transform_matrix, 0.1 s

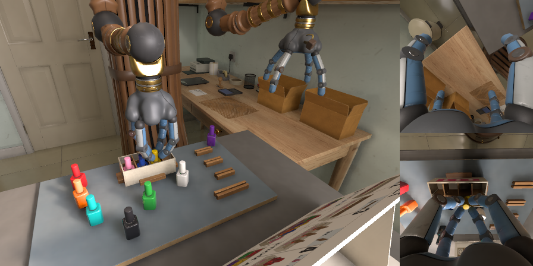R 537 -302 94, 0 0 -100, 83 56 0, 22, tips 0 -21 179, 20 0 179, 0 21 179, -21 0 179. L 599 222 218, 0 -1 -100, 0 -100 1, 195, tips 0 110 179, 110 0 179, 0 -110 179, -110 0 179. Camera 1020 -528 445, -68 54 -49, 61 79 2
right matrix: -0.557 0.830 0.000 0.537 0.830 0.557 -0.002 -0.302 -0.002 -0.001 -1.000 0.094; gripper: 0.022; thumb: 0.000 -0.021 0.179; index: 0.020 0.000 0.179; middle: 0.000 0.021 0.179; ring: -0.021 0.000 0.179
left matrix: 1.000 -0.001 0.003 0.599 -0.001 -1.000 -0.006 0.222 0.003 0.006 -1.000 0.218; gripper: 0.195; thumb: 0.000 0.110 0.179; index: 0.110 0.000 0.179; middle: 0.000 -0.110 0.179; ring: -0.110 0.000 0.179

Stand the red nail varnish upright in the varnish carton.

right matrix: -0.557 0.830 0.000 0.537 0.830 0.557 -0.002 -0.302 -0.002 -0.001 -1.000 0.103; gripper: 0.023; thumb: 0.000 -0.022 0.179; index: 0.022 0.000 0.179; middle: 0.000 0.022 0.179; ring: -0.022 0.000 0.179
